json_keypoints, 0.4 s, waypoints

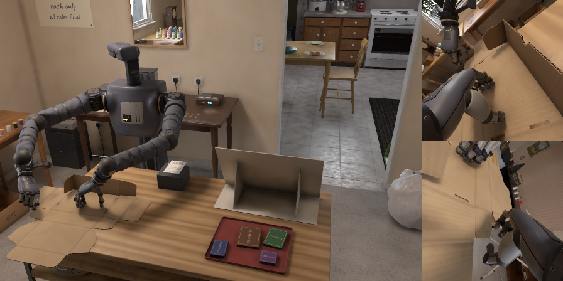R 727 -225 19, 35 -14 -92, 55 83 9, 22, tips 16 21 106, 17 73 108, 6 44 74, -10 41 65, -21 39 60. L 642 14 17, 2 0 -100, -3 100 0, 64, tips 15 -7 125, 21 -86 125, 4 -85 125, -12 -86 122, -28 -88 109. Base. Camera 1845 808 945, -88 -20 -43, -21 98 -3
{"right": {"points": [684.4, -208.3, 130.1, 715.3, -242.3, 17.3, 738.5, -207.3, 21.0], "thumb": [16.5, 21.1, 106.5], "index": [16.5, 72.7, 107.5], "middle": [6.4, 43.6, 74.0], "ring": [-10.4, 40.7, 65.4], "little": [-21.4, 39.2, 59.6]}, "left": {"points": [640.2, 14.4, 137.3, 641.3, 55.7, 17.1, 643.7, -27.9, 17.5], "thumb": [15.2, -7.0, 124.8], "index": [21.5, -86.2, 125.4], "middle": [4.1, -85.0, 125.4], "ring": [-12.4, -86.2, 121.6], "little": [-27.5, -88.3, 109.2]}, "base": [0.0, 0.0, 0.000]}

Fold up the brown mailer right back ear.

{"right": {"points": [689.0, -209.3, 126.4, 720.3, -243.7, 13.8, 743.5, -208.4, 17.4], "thumb": [16.3, 20.5, 106.2], "index": [16.2, 73.6, 107.6], "middle": [6.4, 43.8, 73.8], "ring": [-10.0, 40.8, 65.0], "little": [-21.0, 39.1, 58.9]}, "left": {"points": [641.3, 16.1, 111.6, 640.3, 50.1, -8.5, 642.6, -18.1, -8.4], "thumb": [21.5, -20.7, 124.3], "index": [21.8, -87.7, 125.0], "middle": [3.4, -82.7, 125.8], "ring": [-12.5, -86.5, 121.6], "little": [-27.4, -88.5, 109.6]}, "base": [0.2, 0.0, -0.001]}
